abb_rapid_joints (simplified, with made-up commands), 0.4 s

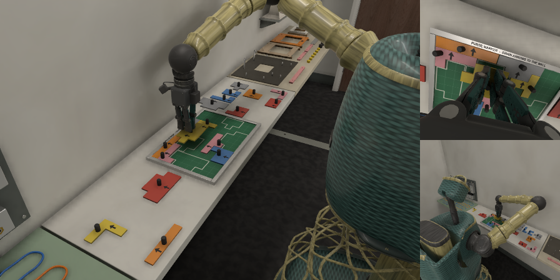R joints 115 28 66 110 108 73 -98, 660 -7 72, -1 0 -100, -12 -99 0, 12. Torso joints 505. Camera 241 836 657, 30 -76 -57, -93 -37 1
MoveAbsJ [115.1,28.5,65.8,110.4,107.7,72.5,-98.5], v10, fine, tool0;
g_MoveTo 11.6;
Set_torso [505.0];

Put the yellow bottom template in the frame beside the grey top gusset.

MoveAbsJ [114.7,28.3,65.7,110.3,107.2,72.0,-98.3], v20, fine, tool0;
g_MoveTo 6.7;
